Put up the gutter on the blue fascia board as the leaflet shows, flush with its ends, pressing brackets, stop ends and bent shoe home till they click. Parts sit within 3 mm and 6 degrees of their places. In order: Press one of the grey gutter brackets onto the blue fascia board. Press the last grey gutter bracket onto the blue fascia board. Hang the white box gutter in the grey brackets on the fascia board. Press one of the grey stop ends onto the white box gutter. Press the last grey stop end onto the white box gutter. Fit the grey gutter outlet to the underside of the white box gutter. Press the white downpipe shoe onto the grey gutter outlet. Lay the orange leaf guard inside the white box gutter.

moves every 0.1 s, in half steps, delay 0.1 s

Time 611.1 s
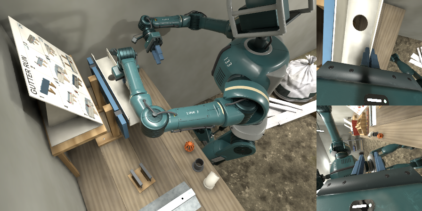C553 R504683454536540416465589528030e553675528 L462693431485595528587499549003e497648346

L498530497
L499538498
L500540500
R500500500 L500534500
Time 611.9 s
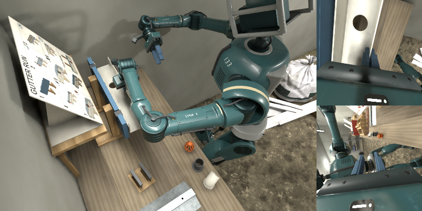C553 R504683454536540416465589528030e553675528 L461705430485595528587500549003e497654345

hold
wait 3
L500502500500500497523
L500500500
hold
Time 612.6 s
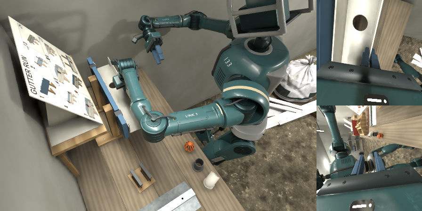C553 R504683454536540416465589528030e553675528 L461705430485595528587499549009e497654345

hold
hold
hold
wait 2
R497482492 L503482495
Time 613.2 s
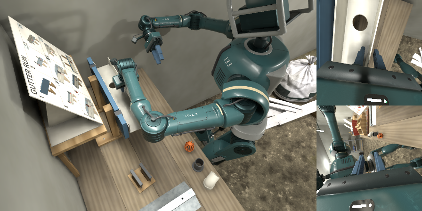C553 R504683454536540416465589528030e553675528 L461705430486595528587498549026e497654345

R492464483 L508460488
R488446472 L515438480e507466479
R485440468 L527430476
R488446472 L553432473
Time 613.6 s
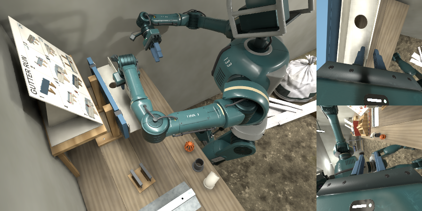C553 R502675449536540416465589528030e550672526 L464696427486595528587498549026e498650343

R491460479 L577444472500500500500
R496480488 L590456472
L593464472
L578472476
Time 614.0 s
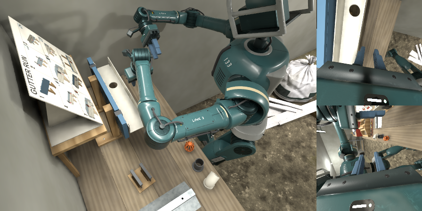C553 R501668446536540416465589528030e546668523 L480684421485595529587499549026e502645334

L556480484
L532490492
hold
hold
